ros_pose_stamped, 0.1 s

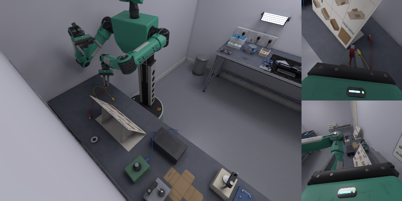R 491 -65 1396, 33 92 -22, 94 -34 2, 110. L 455 -68 1059, 57 29 -77, 45 -89 0, 15. Base. Camera 1077 670 1879, -59 -30 -75, -46 89 1
right_pose: {position: {x: 0.4910, y: -0.0648, z: 1.3956}, orientation: {x: -0.635, y: -0.453, z: -0.515, w: 0.355}}
right_gripper: {position: 0.1100}
left_pose: {position: {x: 0.4546, y: -0.0676, z: 1.0594}, orientation: {x: -0.914, y: -0.220, z: -0.332, w: 0.079}}
left_gripper: {position: 0.0149}
base: {forward: 0.0000, left: 0.0000, turn_left: 0.000}

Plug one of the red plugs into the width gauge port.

right_pose: {position: {x: 0.4905, y: -0.0665, z: 1.3957}, orientation: {x: -0.635, y: -0.454, z: -0.515, w: 0.355}}
left_pose: {position: {x: 0.4543, y: -0.0687, z: 1.0593}, orientation: {x: -0.914, y: -0.220, z: -0.331, w: 0.079}}
left_gripper: {position: 0.0000}
base: {forward: 0.0006, left: 0.0052, turn_left: 0.000}
